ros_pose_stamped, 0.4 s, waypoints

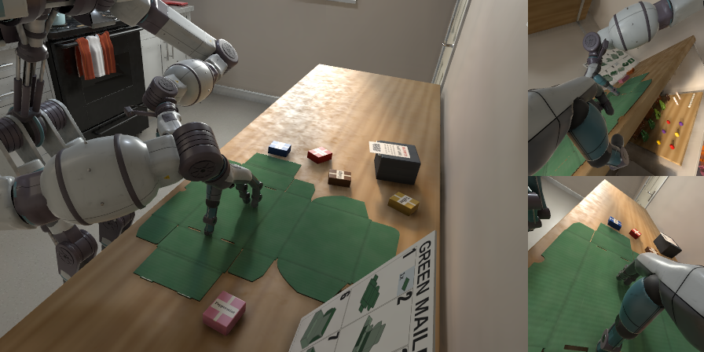R 677 -134 870, 1 3 -100, 26 96 3, 119, tips 21 -14 152, 30 130 154, 6 131 155. L 466 -43 877, 36 -30 -88, -67 57 -47, 27, tips 24 -26 133, 25 -91 135, 9 -54 93. Base. Camera 985 -780 1416, -29 80 -52, 92 38 7
right_pose: {position: {x: 0.6766, y: -0.1342, z: 0.8704}, orientation: {x: 0.132, y: 0.991, z: 0.015, w: 0.002}}
right_gripper: {position: 0.1190}
right_thumb: {thumb_x: 0.0208, thumb_y: -0.0141, thumb_z: 0.1516}
right_index: {index_x: 0.0304, index_y: 0.1296, index_z: 0.1536}
right_middle: {middle_x: 0.0056, middle_y: 0.1306, middle_z: 0.1546}
left_pose: {position: {x: 0.4657, y: -0.0426, z: 0.8773}, orientation: {x: -0.409, y: 0.879, z: -0.220, w: 0.103}}
left_gripper: {position: 0.0265}
left_thumb: {thumb_x: 0.0243, thumb_y: -0.0258, thumb_z: 0.1331}
left_index: {index_x: 0.0247, index_y: -0.0910, index_z: 0.1352}
left_middle: {middle_x: 0.0085, middle_y: -0.0544, middle_z: 0.0932}
base: {forward: 0.0000, left: 0.0000, turn_left: 0.000}

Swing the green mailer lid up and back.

right_pose: {position: {x: 0.6547, y: -0.1342, z: 0.8668}, orientation: {x: 0.123, y: 0.992, z: 0.010, w: 0.002}}
right_gripper: {position: 0.1187}
right_thumb: {thumb_x: 0.0226, thumb_y: -0.0135, thumb_z: 0.1514}
right_index: {index_x: 0.0303, index_y: 0.1296, index_z: 0.1537}
right_middle: {middle_x: 0.0066, middle_y: 0.1291, middle_z: 0.1549}
left_pose: {position: {x: 0.4659, y: -0.0425, z: 0.8771}, orientation: {x: -0.409, y: 0.879, z: -0.220, w: 0.103}}
left_gripper: {position: 0.0270}
left_thumb: {thumb_x: 0.0243, thumb_y: -0.0258, thumb_z: 0.1336}
left_index: {index_x: 0.0246, index_y: -0.0908, index_z: 0.1351}
left_middle: {middle_x: 0.0087, middle_y: -0.0543, middle_z: 0.0930}
